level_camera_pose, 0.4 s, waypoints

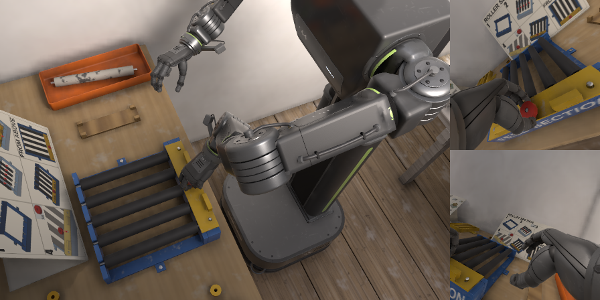R -87 924 688, -19 75 -64, -77 -51 -37, 50, tips 12 8 105, 20 70 106, 5 71 105, -9 33 56, -18 33 50. L -12 1027 469, 0 100 0, 79 0 61, 26, tips 13 -20 104, 20 -59 105, 4 -59 104, -9 -36 47, -18 -35 43. Base. Camera 1905, 6 88 48, 100 -7 0
R478731422481575436423449463050t500500500i500500500m500500500r500500500l500500500 L497757367500600500579500561026t500500500i500500500m500500500r500500500l500500500 B500500500

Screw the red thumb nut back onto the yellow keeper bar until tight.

Rl500501500 L497757367500600500579500561031t500503500i500497500m500497500r500501500l501501501
